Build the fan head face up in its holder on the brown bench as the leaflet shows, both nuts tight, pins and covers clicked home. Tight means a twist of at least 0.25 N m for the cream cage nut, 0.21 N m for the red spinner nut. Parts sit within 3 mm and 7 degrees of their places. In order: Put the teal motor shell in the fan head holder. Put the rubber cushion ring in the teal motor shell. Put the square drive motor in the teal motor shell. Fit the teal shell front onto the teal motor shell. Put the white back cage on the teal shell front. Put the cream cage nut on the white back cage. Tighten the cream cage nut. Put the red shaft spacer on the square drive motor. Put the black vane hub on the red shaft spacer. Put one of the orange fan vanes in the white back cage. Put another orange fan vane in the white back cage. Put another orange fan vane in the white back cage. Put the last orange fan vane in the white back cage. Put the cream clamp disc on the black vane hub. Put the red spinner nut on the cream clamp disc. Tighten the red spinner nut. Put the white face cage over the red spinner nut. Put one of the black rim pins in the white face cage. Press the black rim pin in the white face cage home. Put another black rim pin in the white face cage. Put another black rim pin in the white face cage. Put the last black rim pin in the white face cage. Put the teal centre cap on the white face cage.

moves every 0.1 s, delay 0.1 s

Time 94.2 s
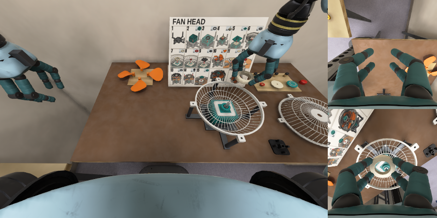C557 R569566324500600499573499432041t519472630i519529631m481529631r481472631e615533268 L412564307500600500501500600036t518526631i519474631m481474631r481526631e372544252 E500557

R480515467498453501500e506505492
R482521469499455502500
R484527473498460502500
R489531482499473502500
R494532491499486501500
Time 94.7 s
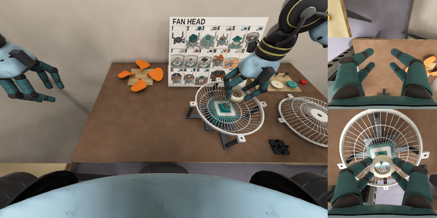C557 R561575311500600498600500491041t519472630i519529631m481529631r481472631e618536265 L412564307500600500501500600036t518526631i519474631m481474631r481526631e372544252 E500557

R499531497
R500528498t499508499i501484496m501484496r501515496
R501519498
hold
hold
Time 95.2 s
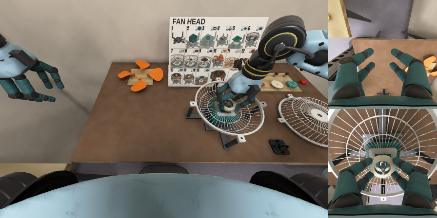C557 R560586310500600497600500498041t519472631i519529631m481529631r481472631e619540264 L412564307500600500501500600036t518526631i519474631m481474631r481526631e372544252 E500557

R500500499t500509498i501485496m501485496r501515496
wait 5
R501501500500499500500
hold
R501502500
R501502500i501485496m501485496r501515496
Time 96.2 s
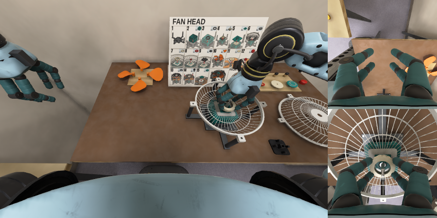C557 R560587310500600497600500499041t519472631i519529631m481529631r481472631e619541264 L412564307500600500501500600036t518526631i519474631m481474631r481526631e372544252 E500557

R501504499i501485496m501485496r501515496
R501506499i501485496m501485496r501515496
R500507499i501485496m501485496r501515496
R500507499i501485496m501485496r501515496
Ri501485496m501485496r501515496
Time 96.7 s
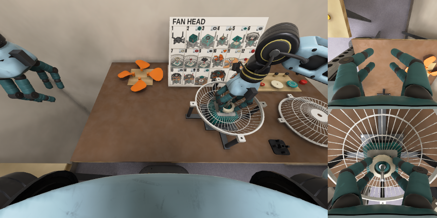C557 R560589310500600497600500499041t519472631i519529631m481529631r481472631e619541264 L412564307500600500501500600036t518526631i519474631m481474631r481526631e372544252 E500557

Ri501485496m501485496r501515496
Ri501485496m501485496r501515496
Ri501485496m501485496r501515496
Ri501485496m501485496r501515496
R500501499500504499500t499512497i501480494m501480494r501520494
R500501499500524499500t499523492i501464485m501464485r501536485
R500501499500547500500t499533485i501452472m501453472r501547472e501497497
R501501499501564500500i501452472m501452472r501547472
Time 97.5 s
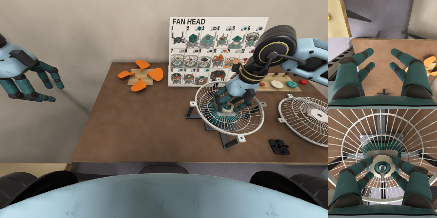C557 R560590310500600497600500496040t519472631i519529630m481528631r481472631e619542264 L412564307500600500501500600036t518526631i519474631m481474631r481526631e372544252 E500557

R501500499501571500500i501452471m501452471r501547472
R501500499500573500500t500531487i501452472m501452472r501546473
R501500499500573500500i501453472m501453472r501546473
R500500499500573500500e501498497
R500500499500573500500
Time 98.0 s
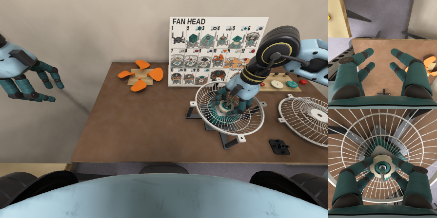C557 R560590310497600498547500412038t520474630i519528630m481528630r481473630e620541262 L412564307500600500501500600036t518526631i519474631m481474631r481526631e372544252 E500557

R500500499500573500500t499530487i501453473m501454473r501546473
R500500499500573500500i501453473m501454473r501545473
R500500499500573500500i501453473m501454473r501545473
R500500499500573500500i501453473m501454473r501545473e499496500
R500500499500573500500i501453473m501454473r501545473
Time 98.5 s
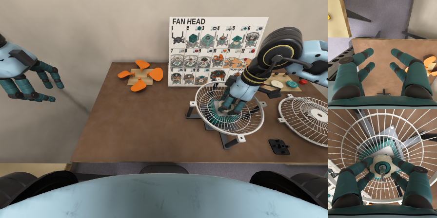C557 R560590310497600501445500417038t520474630i519528630m481528630r481473630e620541261 L412564307500600500501500600036t518526631i519474631m481474631r481526631e372544252 E500557

R500500499500573500500i501453473m501454473r501545473
R499500499500573500500i501453473m501454473r501545473
R499500499500569500500t499523492i501462483m501463483r501537483
R499500499500549500500t499508498i501486496m501486496r501514496
R500499499500522500500t500499500i500501500m500501500r500499500
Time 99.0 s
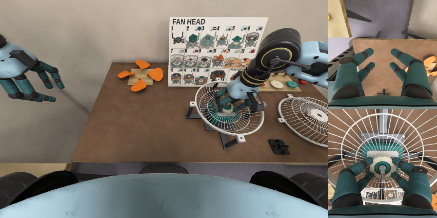C557 R560590310500600503400500508038t520474630i519528630m481528630r481473630e620540261 L412564307500600500501500600036t518526631i519474631m481474631r481526631e372544252 E500557

R500499499499485500500t500497500i500503500m500503500r500497500e499496500
R500499499499456499500t500496500i500505500m500505500r500496500
R500500499499437499500t499492500i500508500m500508500r500492500
R500500499499431498500t499491501i500508501m500509501r500492501
R500500499499429499500i500504501m500505501
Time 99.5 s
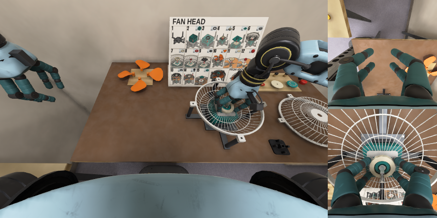C557 R560590310500600502401501490049t520468630i519533630m481533630r481467630e620539261 L412564307500600500501500600036t518526631i519474631m481474631r481526631e372544252 E500557

R500500499499429499500t500498500m500501500r500498500
R500500499499429499500t500501500m500499500e499500502
R500500499500429499500r500501500
R500499499500429499500
R500500499499429500500
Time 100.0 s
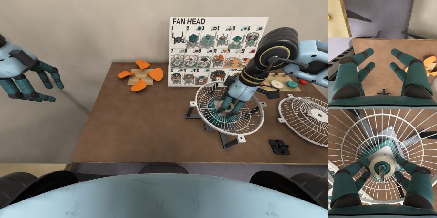C557 R560590310500600501459501409059t519463631i519537631m481537631r481462631e620540262 L412564307500600500501500600036t518526631i519474631m481474631r481526631e372544252 E500557

R501500499499429500500e500499500
R501500499499428500500
R501499499500429500500
R500499499500429500500
R500500499501429500500
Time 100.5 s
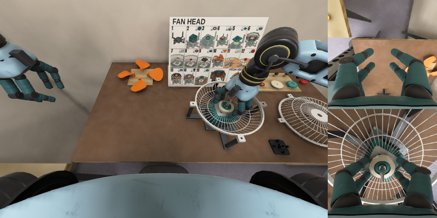C557 R560590310500600500559500419058t519463631i519537631m481537631r481463631e620541262 L412564307500600500501500600036t518526631i519474631m481474631r481526631e372544252 E500557

R500500499500429500500
R500500499500429500500e500499500
R500500499500429500500
R500499499500429501500
R501500499500429501500
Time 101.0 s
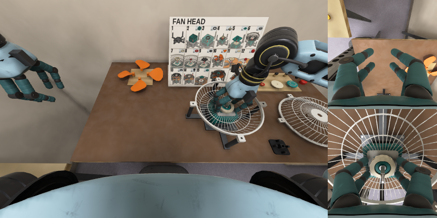C557 R560590310500600500599500511058t519463631i519537631m481537631r481463631e620541263 L412564307500600500501500600036t518526631i519474631m481474631r481526631e372544252 E500557

R501500499500429500500
R501500499500429500500
R500500499500428500500e500500501
R500499500500428500500
R500499499500429500500
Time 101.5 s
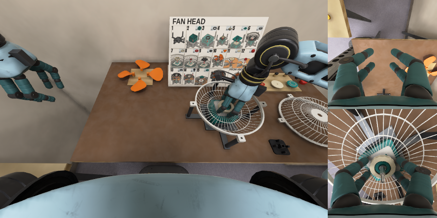C557 R560590310500600500540500592058t519463631i519537631m481537631r481463631e620543263 L412564307500600500501500600036t518526631i519474631m481474631r481526631e372544252 E500557

R500500499500433500500t500506500i500494500m500494500r500506500
R500501499500452500500t500512500i500488500m500488500r500512500
Rt500512500i500488500m500488500r500512500
R501501499500492500500t500504500i500494499m500494499r500506499
Rt500515495i500475492m500475492r500526492
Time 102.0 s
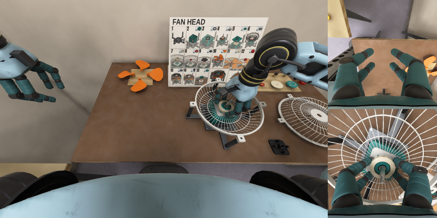C557 R560591310500600500459500591042t519471631i519530632m481530631r481470631e620544263 L412565307500600500501500600036t518526631i519474631m481474631r481526631e372544251 E500557

Rt500528488i500458479m500457479r500543479
Rt499534484i500451471m500450471r500549471
Rt499532485
R500499499500504500500t499530487i500453473m500453473r500547473
R500499500500523500500r500546474e500497500
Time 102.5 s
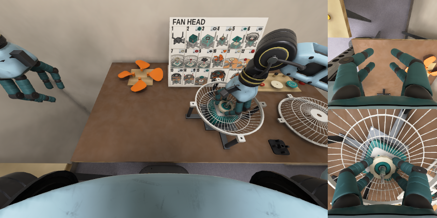C557 R560591310500600500458500591038t520474630i519528631m481528631r481472631e620544263 L412565307500600500501500600036t518526631i519474631m481474631r481526631e372544252 E500557

R500499500500546500500t499529487i500454474
R500499499500563500500
R500499499500569500500m500454474
R500499499500571501500e500498499
R500499499500571501500t499529488r500545475
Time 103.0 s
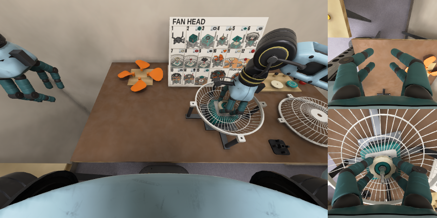C557 R560591310500600500519500598038t520474630i519528631m481528631r481472631e620543263 L412564307500600500501500600036t518526631i519474631m481474631r481526631e372544252 E500557

R501499499500572500500
R500499499500571500500e500497500
R500499499500571500500
R500499499501571500500
R500499499501571500500
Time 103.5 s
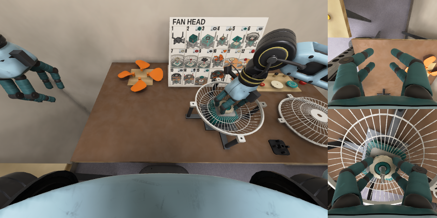C557 R560591310500600500597500523038t520474630i519528631m481528631r481472631e620542263 L412564307500600500501500600036t518526631i519474631m481474631r481526631e372544251 E500557

R500499499500571500500e500496499
R500499499500571500500
R500499498500572500500
R500499498500572500500
R500499498501572500500
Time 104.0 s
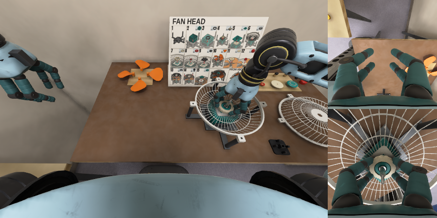C557 R560591310500600500568500427038t520474630i519528631m481528631r481472631e620541262 L412564307500600500501500600036t518526631i519474631m481474631r481526631e372544251 E500557

R500499499501571500500
R500499499500571500500e499495500
R500499499500571500500
R500499499500571500500
R499499499500571500500
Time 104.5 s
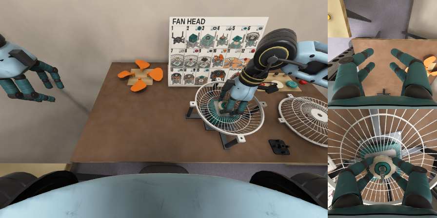C557 R560591310500600500470500405038t520474630i519528631m481528631r481472631e620540262 L412564307500600500501500600036t518526631i519474631m481474631r481526631e372544251 E500557

R499499499500571500500
R499499499500571500500t499528488i501455475m501454474r501545475
R500499499500571500500e498496501
R500499499500572500500
R500499499500568500500t499522492i501464484m501463484r501536484
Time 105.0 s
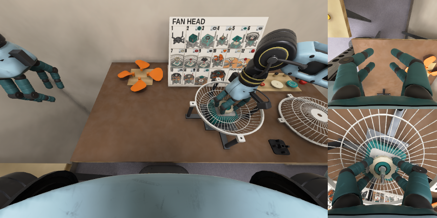C557 R560591310500600500402500478038t520474630i519528631m481528631r481472631e620540262 L412564307500600500501500600036t518526631i519474631m481474631r481526631e372544252 E500557

R500499499500548500500t499508498i500487497m500486497r500513497
R500498499500522500500t500499500i500501500m500501500r500499500
R500498499500485500500t500497500i500503500m500503500r500497500
R500498500500456500500t500496500i500505500m500505500r500496500
R500499499500437500500t499491501i500508500m500508500r500492500
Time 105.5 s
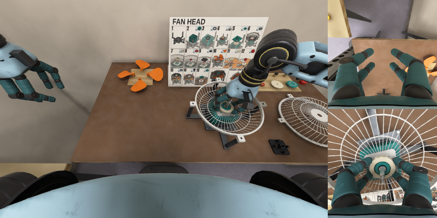C557 R560591310500600500402500518044t520471630i519531631m481531631r481469631e620540262 L412564307500600500501500600036t518526631i519474631m481474631r481526631e372544252 E500557

R500500499500430499500t499490501i500508500m500508500r500492500e499499502
R500500499500429499500i500504500m500505500r500495500
R500500499500429500500t499498500m500501500r500499500
R500499499500429500500t500501500
R500500499500429500500t500502500
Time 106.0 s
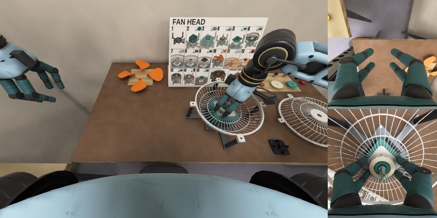C557 R560591310500600500426500433060t519461631i519538631m481538631r481462631e620541262 L412565307500600500501500600036t518526631i519474631m481474631r481526631e372544251 E500557

R500500499500428500500i500499500e500499500
R500500499500429500500
R501499499500429500500
R501499499500429500500
R501499499501429500500
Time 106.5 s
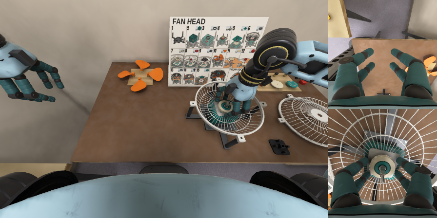C557 R560591310500600500531500405058t519463631i519537631m481538631r481463631e620541263 L412564307500600500501500600036t518526631i519474631m481474631r481526631e372544252 E500557

R500500499501429500500e500500500
R500500499500429500500
R500500499500429500500
R500500499500429500500
R501499499500429500500
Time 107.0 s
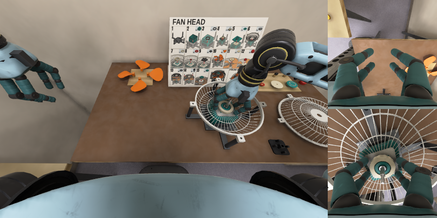C557 R560591310500600500595500469058t519463631i519537631m481537631r481463631e620542263 L412564307500600500501500600036t518526631i519474631m481474631r481526631e372544252 E500557

R501499499500429500500e500501500
R501499499500428500500
R500500499500428501500
R500500499500429500500
R500500499500429500500e500499500
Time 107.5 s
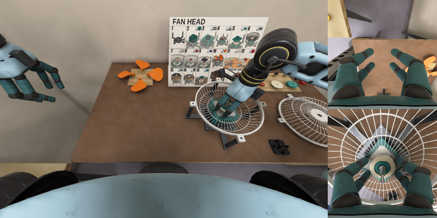C557 R560591310500600500566500575058t519463631i519537631m481537631r481463631e620543263 L412564307500600500501500600036t518526631i519474631m481474631r481526631e372544252 E500557

R500500499500429500500
R500500499500429500500
R500500499500433500500t500506500i500494500m500494500r500506500
R500500500500452500500t500512500i500488500m500488500r500512500
Rt500512500i500488500m500488500r500512500
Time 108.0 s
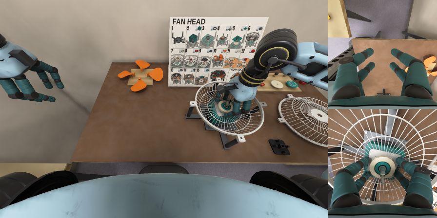C557 R560591310500600500470500596053t519466631i519535631m481535631r481465631e620543263 L412564307500600500501500600036t518526631i519474631m481474631r481526631e372544252 E500557

R500500499500492500500t500504499i500493499m500493499r500507499
Rt500514496i500477493m500477493r500524493
Rt500527489i500459481m500459481r500542481
Rt500534484i500451471m500451471r500550471
Rm500452472
R500499499500504500500t499531486
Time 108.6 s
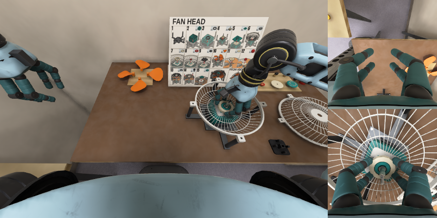C557 R560591310500600500458500591038t520474630i519528631m481528631r481472631e620543263 L412564307500600500501500600036t518526631i519474631m481474631r481526631e372544252 E500557

R500499499500523500500
R500499499500545500500r500548472e500497500
R500499499500563500500m500453473
R500499499500569501500
R500500499500571501500
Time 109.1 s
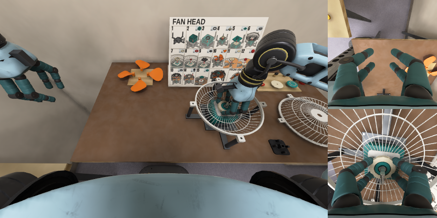C557 R560591310500600500488500599038t520474629i519528631m481528631r481472631e620543263 L412564307500600500501500600036t518526631i519474631m481474631r481526631e372544251 E500557

R500500499500571501500e500498499
R500499499500572500500
R500499499500572500500
R500499499500571500500
R500499499500571501500t498530487i500453472r500547472e500498499
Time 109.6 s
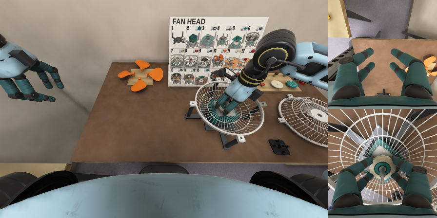C557 R560591310500600500586500551038t520474629i519528631m481528631r481472631e620542263 L412564307500600500501500600036t518526631i519474631m481474631r481526631e372544251 E500557

R500499499501571500500
R500499499501571500500
R500500499500571500500
R500500499500571500500e500497500
R500499499500572500500i501452471m501452472
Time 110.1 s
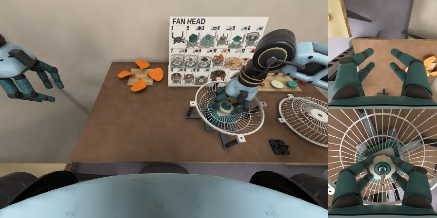C557 R560591310500600500588500452038t519474630i519528631m481528631r481472631e620542263 L412564307500600500501500600036t518526631i519474631m481474631r481526631e372544251 E500557

R500499499501572500500
R500499498501572500500
R500499499501571500500
R500500499500571500500e499495500
R500500499500571500500
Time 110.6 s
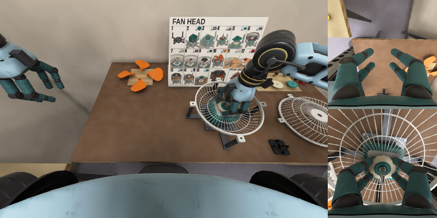C557 R560592310500600500501500400038t519474630i519528631m481528631r481472631e620542262 L412564307500600500501500600036t518526631i519474631m481474631r481526631e372544251 E500557

R500499499500571500500
R500499499500571500500
R500499499500571500500i501452471r501548471
R500499499500571499500
R500499499500571500500e499496500
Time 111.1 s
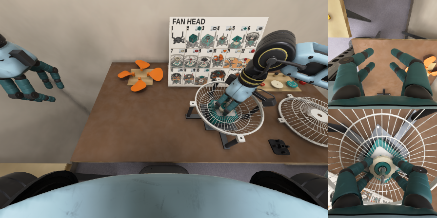C557 R560592310500600500414500449038t519474630i519528631m481528631r481472631e620541262 L412564307500600500501500600036t518526631i519474631m481474631r481526631e372544252 E500557

R500499499500568500500t499524492i501461482m501461482r501539482
R500499499500548500500t500508498i500485496m500486496r500514496
R500498499500522500500t500499500i500501500m500501500r500499500
R500498499500486500500t500497500i500503500m500503500r500497500
R500498499500457500500t500496500i500505500m500505500r500496500
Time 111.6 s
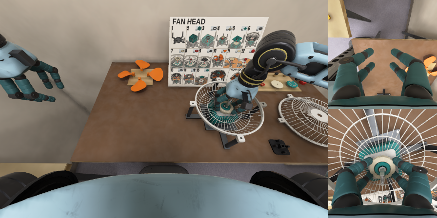C557 R560592310500600500404500529041t519472630i519529631m481529631r481471631e620540262 L412564307500600500501500600036t518526631i519474631m481474631r481526631e372544252 E500557

R500498499500438500500t499492500i500508500m500508500r500493500
R500499499500431500500t499491501m500508500r500492500
R500500499500430500500i500504500m500505500r500495500e499498501
R500500500500431500500t500498501m500501500r500498500
R500499499500431500500
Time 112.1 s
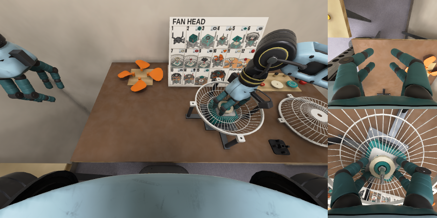C557 R560591310500600500413500451059t519462631i519537631m481538631r481463631e620541262 L412564307500600500501500600036t518526631i519474631m481474631r481526631e372544252 E500557

R501499499500430499500r500501500
R501499499501430500500
R500499499501430500500
R500499499500431500500
R500499499500430500500e500498500
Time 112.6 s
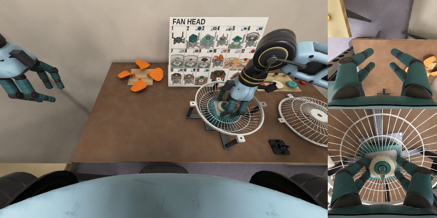C557 R560591310500600500486500401059t519463631i519537631m481538631r481463631e620541262 L412564307500600500501500600036t518526631i519474631m481474631r481526631e372544252 E500557

R500500499500430500500
R500500499500430500500
R500500499500431500500
R501499499500431500500
R501499499500431501500
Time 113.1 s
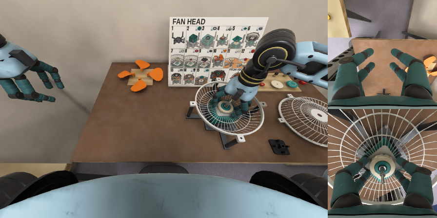C557 R560591310500600500584499445059t519463631i519537631m481537631r481463631e620541263 L412564307500600500501500600036t518526631i519474631m481474631r481526631e372544252 E500557

R501499499500430501500e501502499
R500500499500430501500
R500500499501430500500
R500500499501430500500e500501500
R501500499500431500500
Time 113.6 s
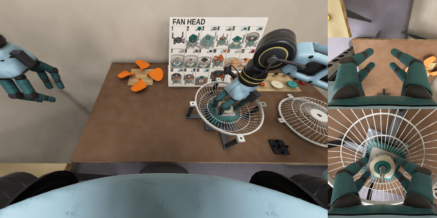C557 R560591310500600500590500544059t519463631i519537631m481537631r481463631e620543263 L412564307500600500501500600036t518526631i519474631m481474631r481526631e372544252 E500557

R500500499500431500500
R500499499500430500500
R500499499500430500500e500498500
R501499499500430500500
R500500499500431500500
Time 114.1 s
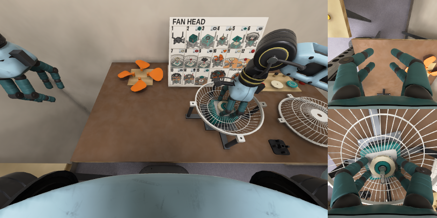C557 R560591310500600500519500598059t519463631i519537631m481537631r481463631e620543263 L412564307500600500501500600036t518526631i519474631m481474631r481526631e372544252 E500557

R500500500500434500500
R500500500500453500500
R500500500500475500500
hold
hold
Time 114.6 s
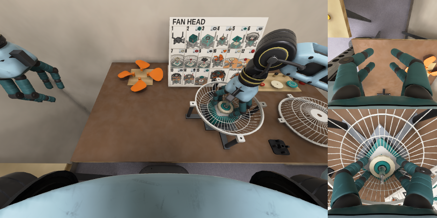C557 R560591310500600500435500576059t519463631i519537631m481537631r481463631e620544263 L412564307500600500501500600036t518526631i519474631m481474631r481526631e372544252 E500557

hold
Rt500506500i500494500m500494500r500506500
R501500499500504500500t500512500i500488500m500488500r500512500
R501500499500523500500t500512500i500488500m500488500r500512500
R501500499500545500500t500504499i500493499m500493499r500507499
R500500499500562500500t500516495i500475492m500476492r500524492e500498500
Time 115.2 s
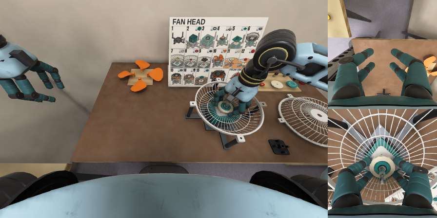C557 R560591310500600500438500579043t519470631i519530631m481530631r481470631e620544263 L412564307500600500501500600036t518526631i519474631m481474631r481526631e372544252 E500557

R500501499500569500500t500529488i500458480m500458480r500542480
R500500499500570500500t500534484i500451472m500452472r500548472
R500500499500570500500e500496499
R500499499500570500500
R500499499500571500500t499531486
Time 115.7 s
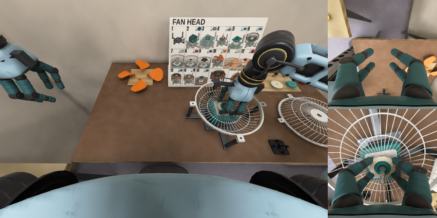C557 R560592310500600500519500598039t520473630i519528631m481528630r481473630e620543263 L412565307500600500501500600036t518526631i519474631m481474631r481526631e372544252 E500557

R500499499500571500500
R500499499500570500500
R500499499501570500500
R500499499501570500500e500496499
R501499499501571500500
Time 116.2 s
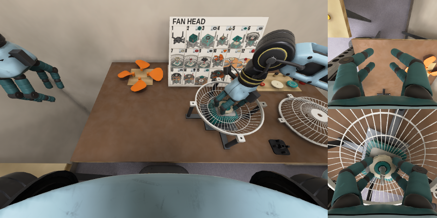C557 R560591310500600500597500524038t520473630i519528631m481528630r481473630e620542263 L412564307500600500501500600036t518526631i519474631m481474631r481526631e372544252 E500557

R501499499500570500500
R501499499500570500500
R501499499500570500500
R501499499501571500500
R501499499501571500500e500497499
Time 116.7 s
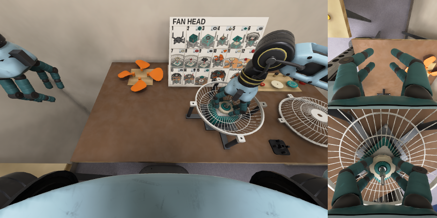C557 R560592310500600499570499429038t520473630i519528631m481528630r481473630e620542262 L412564307500600500501500600036t518526631i519474631m481474631r481526631e372544251 E500557

R500499499501570500500
R500499499500570500500
R500499499500570500500
R500499499500570500500e499498501
R500499499500570500500
